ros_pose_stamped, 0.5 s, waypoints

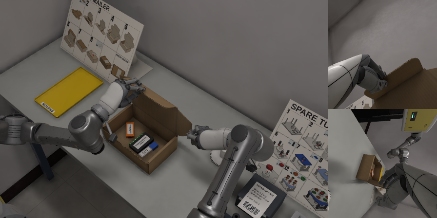R 718 -234 182, 54 62 -57, -75 66 0, 36, tips 14 25 134, 26 76 135, 7 77 135, -11 44 71. L 674 11 257, 89 -1 -46, -46 0 -89, 0, tips 17 -44 134, 27 -57 136, 8 -57 135, -11 -47 60. Base. Camera 61 -630 1202, 49 42 -76, 65 -76 0
right_pose: {position: {x: 0.7176, y: -0.2335, z: 0.1817}, orientation: {x: -0.368, y: 0.807, z: 0.191, w: 0.420}}
right_gripper: {position: 0.0355}
right_thumb: {thumb_x: 0.0143, thumb_y: 0.0247, thumb_z: 0.1340}
right_index: {index_x: 0.0256, index_y: 0.0763, index_z: 0.1353}
right_middle: {middle_x: 0.0070, middle_y: 0.0766, middle_z: 0.1350}
right_ring: {ring_x: -0.0112, ring_y: 0.0440, ring_z: 0.0708}
left_pose: {position: {x: 0.6738, y: 0.0109, z: 0.2568}, orientation: {x: -0.604, y: 0.605, z: -0.370, w: 0.365}}
left_gripper: {position: 0.0000}
left_thumb: {thumb_x: 0.0175, thumb_y: -0.0438, thumb_z: 0.1337}
left_index: {index_x: 0.0267, index_y: -0.0567, index_z: 0.1363}
left_middle: {middle_x: 0.0080, middle_y: -0.0573, middle_z: 0.1355}
left_ring: {ring_x: -0.0108, ring_y: -0.0468, ring_z: 0.0604}
base: {forward: 0.0000, left: 0.0000, turn_left: 0.000}

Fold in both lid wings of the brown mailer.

right_pose: {position: {x: 0.7186, y: -0.2336, z: 0.1811}, orientation: {x: -0.368, y: 0.807, z: 0.192, w: 0.420}}
right_thumb: {thumb_x: 0.0140, thumb_y: 0.0249, thumb_z: 0.1339}
right_index: {index_x: 0.0256, index_y: 0.0763, index_z: 0.1352}
right_middle: {middle_x: 0.0070, middle_y: 0.0764, middle_z: 0.1352}
right_ring: {ring_x: -0.0112, ring_y: 0.0439, ring_z: 0.0704}
left_pose: {position: {x: 0.6696, y: 0.0112, z: 0.2133}, orientation: {x: -0.554, y: 0.562, z: -0.437, w: 0.432}}
left_gripper: {position: 0.0001}
left_thumb: {thumb_x: 0.0212, thumb_y: -0.0690, thumb_z: 0.1219}
left_index: {index_x: 0.0217, index_y: -0.0401, index_z: 0.1291}
left_middle: {middle_x: 0.0059, middle_y: -0.0432, middle_z: 0.1275}
left_ring: {ring_x: -0.0108, ring_y: -0.0462, ring_z: 0.0605}
